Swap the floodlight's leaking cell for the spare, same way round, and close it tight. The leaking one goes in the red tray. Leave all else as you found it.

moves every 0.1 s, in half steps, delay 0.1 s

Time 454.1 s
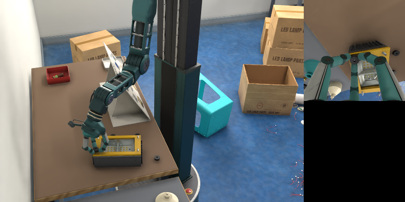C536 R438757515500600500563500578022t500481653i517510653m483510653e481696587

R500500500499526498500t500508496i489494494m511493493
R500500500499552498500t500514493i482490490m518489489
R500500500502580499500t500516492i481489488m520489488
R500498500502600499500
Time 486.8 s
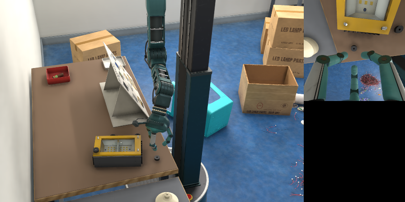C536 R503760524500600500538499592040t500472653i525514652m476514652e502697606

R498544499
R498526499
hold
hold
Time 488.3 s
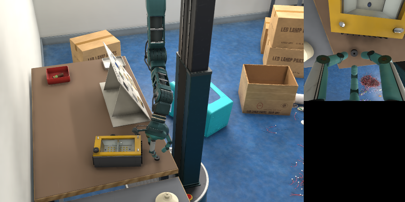C536 R503768524500600500538500592040t500472653i525514652m476514652e502696604

R502550501
R500540500499498502500
R500522500
hold
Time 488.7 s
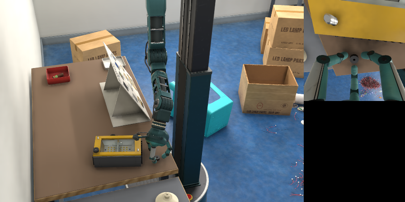C536 R503777524500600500538500593040t500472653i525514652m476514652e503696602

hold
hold
Rt500505500i496498500m504498500
hold
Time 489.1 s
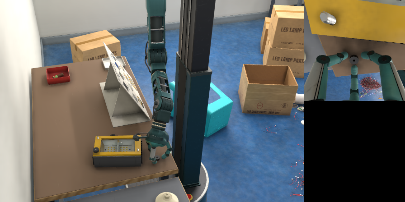C536 R503778524500600500538500593039t500472653i525514652m476514652e503696601

Rt500505500m504498500
Rt500505500i496498500m504498500
Rt500505500i496498500m504498500
Rt500505500i496498500m504498500
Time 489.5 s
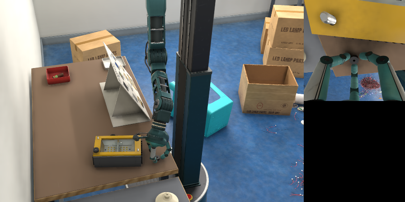C536 R503778524500600500538500593027t500479653i520512652m481511652e503696601

Rt500505500i496498500m504498500
Rt500501500i496498500m501500500
Rt500504498i497498498m504497498
Rt500511494i488493493m514492492
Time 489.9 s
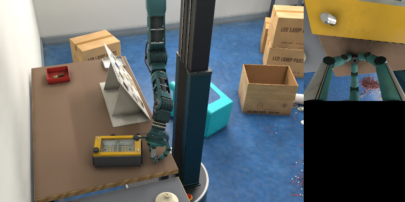C536 R503777524500600500538500593022t500482653i517510653m483510653e503696601

Rt500515492i483490490m518489489
Rt500514493i484491491m517490490
Rt500513494m517490491
R500490500
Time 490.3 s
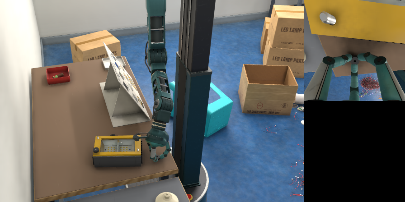C536 R503778524500600500538500593019t500484652i516509651m484509652e503696602

R498470499
R488446495
R472424490
R459410486500498500500t500514493i483490491m518490490
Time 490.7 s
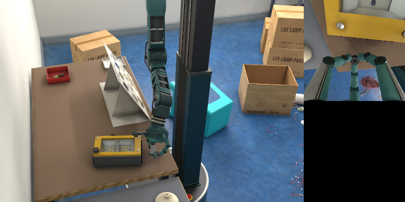C536 R501770523500600499538501593019t500484652i516509651m484509652e502696603

R450404482502496501500t500516492i481489489m520488488
R444418479503496500500t500518490i479488487m522487486
R440442475501496498500t500519490i478487486m523487485
R451478480500496500500
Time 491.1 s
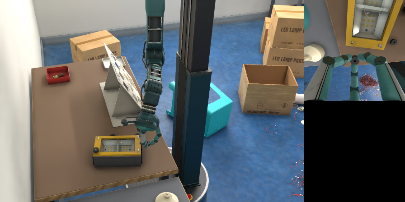C536 R491752519500600500536500593018t500484652i516509651m484509652e500696602

R475510489
R494522498
hold
R502502501
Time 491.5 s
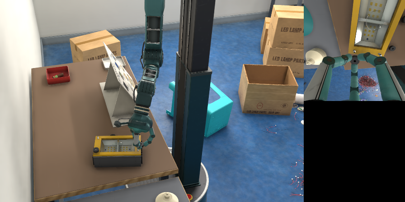C536 R486753517500600500534500594018t500484652i516509651m484509652e499696600

hold
hold
R490502497
R481504495
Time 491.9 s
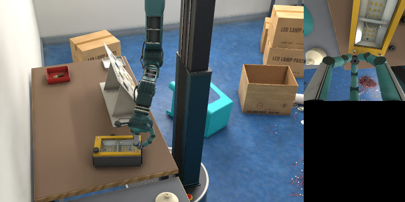C536 R486753517500600500534500594018t500484652i516509651m484509652e499696600

R481506495
R487508497
R494506498
R498504499
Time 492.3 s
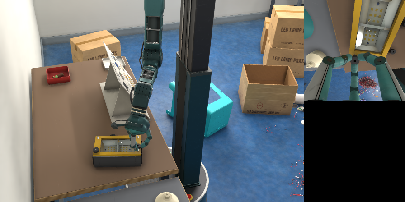C536 R482754516500600500534500594018t500484652i516509651m484509652e498695599

R500504500
R500504500
R500506500
R500506500
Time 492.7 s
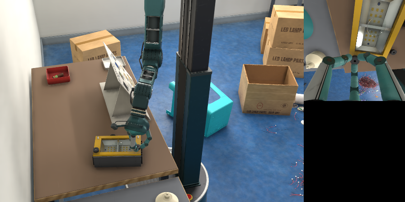C536 R482755516500600500534500594018t500484652i516509651m484509652e498695598

hold
hold
hold
R500504500
R500506500
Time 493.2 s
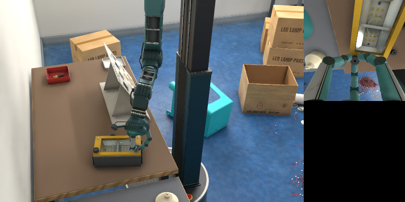C536 R482756516500600500534500594018t500484652i516509651m484509652e498695598

R500508500
R500508500
hold
hold
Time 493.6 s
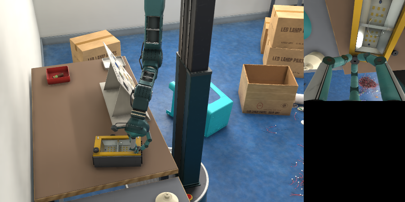C536 R482757516500600500534500594018t500484652i516509651m484509652e498695598

hold
R500500503t500518491i478488487m522487487
hold
R502500504t500517492i480489488m521488488
R502500504502504501500
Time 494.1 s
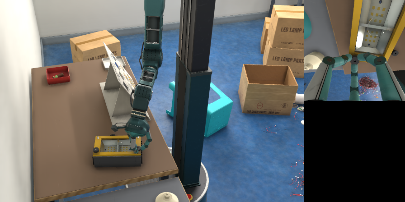C536 R482757516500600500534500594018t500484652i516509651m484509652e498695599

R500500503500520500500
R500500503501540498500t500516491i481489489m519488488
R502500504501570498500
R502500504503594500500t500516492
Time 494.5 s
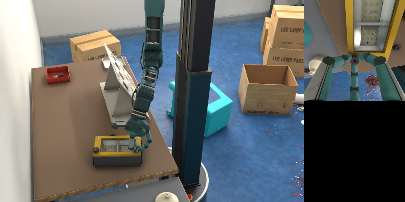C536 R482757517500600500552500585018t500484652i516509651m484509652e498695598

R503500503502608501500i482490490m519488489
R503500503502616501500
R502498501502618501500
R502500501502618501500
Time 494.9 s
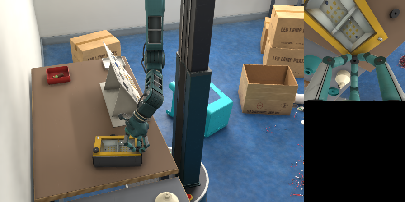C536 R482757517500600500597500524018t500483652i515509651m484509652e500692589

R503500500502618501500
R503500500500620500500
R501500498501618498500
R501500498501618498500
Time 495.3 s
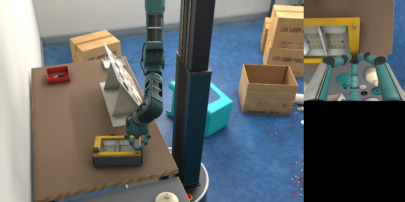C536 R482757517500600499582500443018t500484652i516509651m484509652e500684573

R501498498501618498500
R501498498501620498500
R501500498501620498500
R500500497501618498500
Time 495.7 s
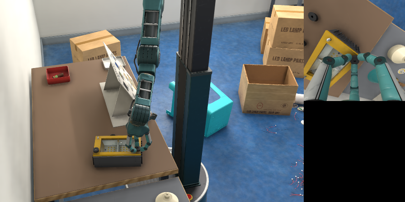C536 R483757517499600500511500401018t500484652i516509651m484509652e494673560

R498498499498618499500
R498500499498620499500
R498500499498620499500
R498500499498618499500
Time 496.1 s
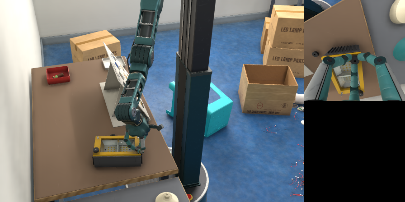C536 R483757517499600501433500426018t500484652i516509652m484509652e487674562

R497500500498618499500
R497500500498620499500i482489489m519488489
R497500500497620500500m518488489
R497500500497618500500m518488489
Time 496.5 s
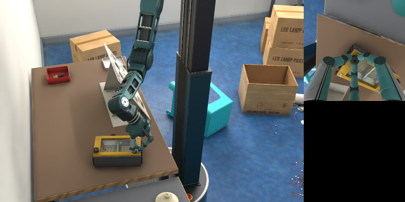C536 R483757517499600501400499501018t500484652i516509652m485509652e486684575

R497500503497620500500m518488489
R497500503497620500500m518488489
R497500503497618500500m518488489
R497500503499614502500m518488489
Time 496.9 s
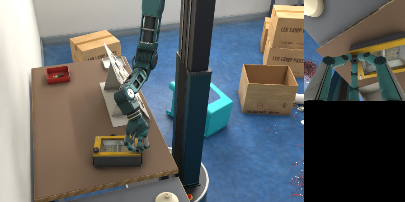C536 R483757516500600501435499576018t500484652i516509652m485509652e491692590

R499502504499600502500i482489489m518488489
R499502504497584500500i482489489m518488489
R499502504497554500500i482489489m518488489
R500502503499524502500i482489489m518488489
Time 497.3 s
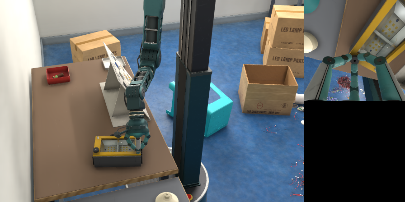C536 R483757516501600500496500600018t500484652i516509651m485509652e496695598

Ri482489489m518488489
Ri482489489m518488489
Rt500514493i483490490m517489490
Rt500506497i492495496m508495496
R499502504500496500500t500499500i500500501m500500501
R499502504500482500500i501500500m499500500
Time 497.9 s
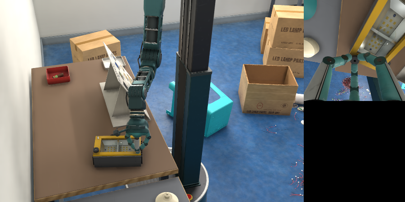C536 R483757516500600500501500600019t500483652i516509652m484509652e496695599

R500502503502464501500t500499500i501501500m499501500
R500500503502438501500t500499499i502501499m498501499
R499496502501414498500t500497499i503502499m497502499
R498496499501396498500t500491499i508504500m493504500
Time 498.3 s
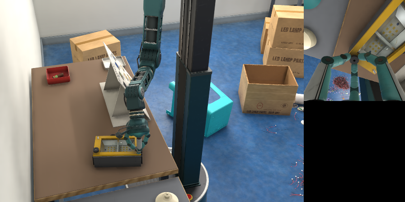C536 R483758517499600501476499597024t500480653i518510652m483510652e495695598

R498496499498386499500t500491500i506503501
R498498499498384499500t500495501
R498498496500382500500
R498498496500382500500t500501500
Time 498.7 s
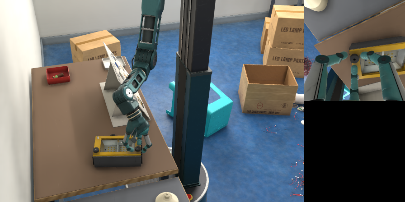C536 R483757517499600500414500551040t500471652i524514652m476514652e490691588

R500498497501382498500
R498498499503382500500
R498498499502382501500
R500498500502384501500
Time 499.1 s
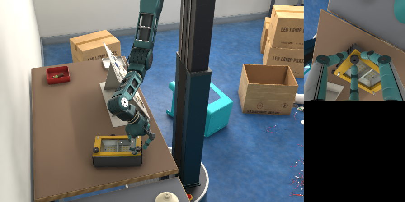C536 R482757517500600500405500469039t500472652i524514652m476514652e485682572

R500498500502384501500
R501498498502382501500
R501498498502382501500
R501500498500382500500
